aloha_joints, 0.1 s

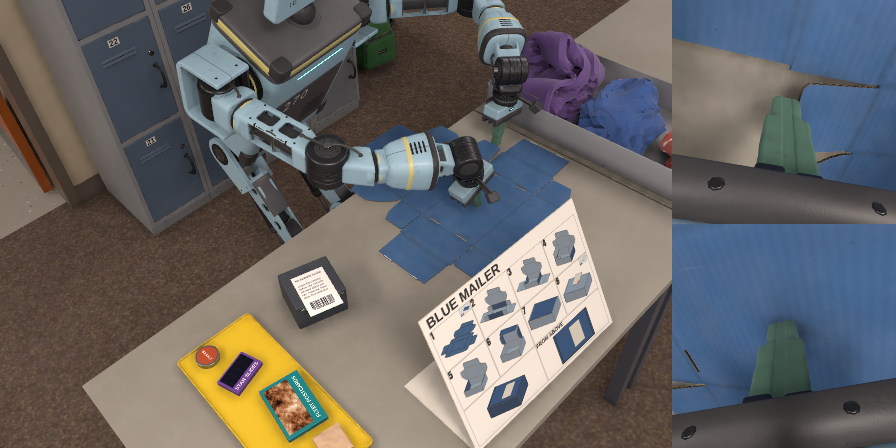R joints 110 3 -88 53 -85 71 -127, 618 41 16, -1 34 -94, -12 -94 -33, 0. L joints 120 49 -101 94 -84 75 -144, 541 263 28, -2 -15 -99, -12 -98 15, 0. Torso joints 365. Base. Camera 1207 -1018 1188, -50 48 -72, 76 65 -9
[2.094, 0.856, -1.755, 1.635, -1.458, 1.303, -2.510, 0.00, 1.924, 0.060, -1.529, 0.920, -1.481, 1.244, -2.213, 0.00, 0.365, 0.000, 0.000, 0.000]

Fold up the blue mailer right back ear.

[2.068, 0.883, -1.704, 1.609, -1.362, 1.276, -2.585, 0.00, 1.909, 0.049, -1.534, 0.895, -1.482, 1.237, -2.227, 0.00, 0.364, 0.000, 0.000, 0.000]
